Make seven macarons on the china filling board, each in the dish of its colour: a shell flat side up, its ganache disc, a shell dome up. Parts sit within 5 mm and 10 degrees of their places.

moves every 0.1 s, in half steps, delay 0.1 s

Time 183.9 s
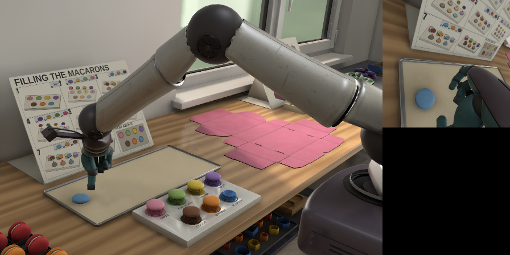C520 R444637510501600500480500598032t516514608i516579609m507543574r490540566l478539560e512529446

R480546502
R494530501
hold
hold
R503498499
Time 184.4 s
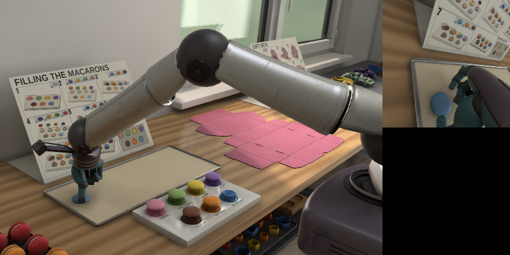C520 R439645510500600500480500598032t516514608i516579609m507543574r490540566l478539560e509539448

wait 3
R502500501
R503504499
R503510499
R503512499
R502512501
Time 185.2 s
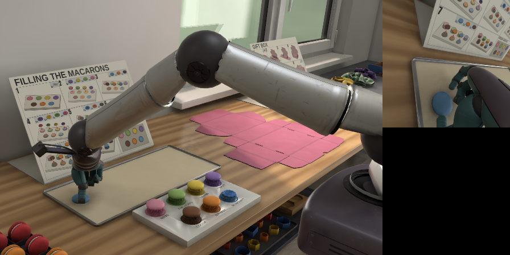C520 R439646510500600500480500598032t516514608i516579609m507543574r490540566l478539560e509540448

R503512502
R503512502
R503510499
R503508499
hold
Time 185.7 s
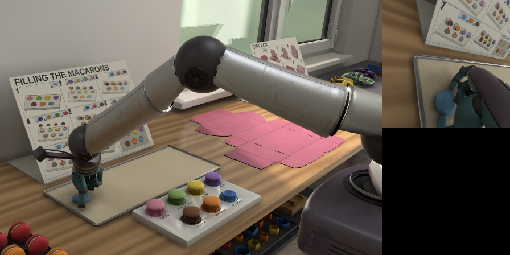C520 R439649510500600500480500598032t516514608i516579609m507543574r490540566l478539560e508542448

hold
Rt500503499i500496499
Rt501509499i500493499
Rt500503500i500497500m500500499r500500499l501500499
Rt501504499i501496499m500500497r500500497l501500497
hold
Rm500500497r500500497l500500497
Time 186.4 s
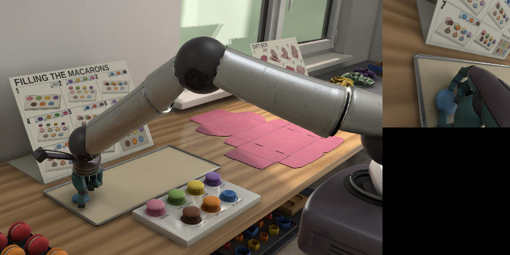C520 R439649510500600500480500598025t516520607i516575607m507544572r490540564l479539558e508542448

Rt500503499m500500497r500500497l500500498
Rm500500497l500500498
Rm500500497r500501498l500501498
R503490499i500497500m500500497r500501498
R503476499
R513454501
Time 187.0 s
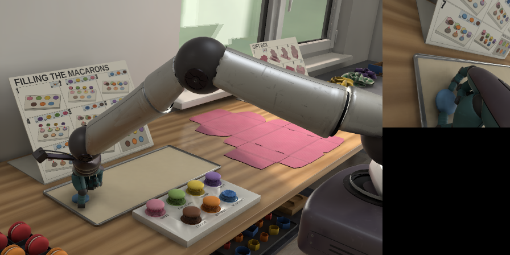C520 R439649510500600500480500598024t516520606i517574608m507544566r490541559l478540554e508542448

R531436503
R567434506
R600444510
R625460512
R635474511
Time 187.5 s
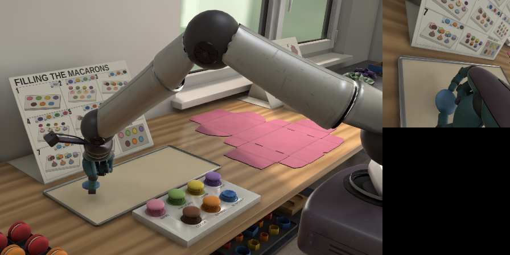C520 R448638511500600500480500598024t516520606i516574608m507544566r490541559l478540554e512529446

R638482513
R640488514
R639490511
R639492511
R639494511
